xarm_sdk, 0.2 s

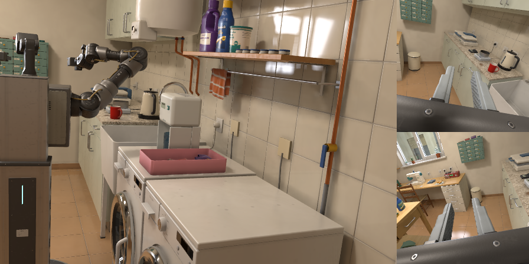R 540 -173 1301, 94 34 -9, 34 -94 0, 30. L 541 175 1300, 94 -34 -9, -34 -94 0, 28. Base. Camera -1845 -210 1375, 94 -30 -18, -29 -95 8
right.set_servo_cartesian([539.6, -172.8, 1300.7, -178.3, -85.0, 18.2])
right.set_gripper_position(235)
left.set_servo_cartesian([540.7, 175.2, 1300.4, 177.2, -84.7, -17.2])
left.set_gripper_position(220)
base.move(0.0, 0.0, 0.0)

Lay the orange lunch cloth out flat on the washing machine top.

right.set_servo_cartesian([539.0, -173.9, 1300.6, -178.0, -85.1, 18.0])
left.set_servo_cartesian([540.2, 174.6, 1300.8, 177.6, -84.7, -17.6])
base.move(13.8, -0.6, -5.8)
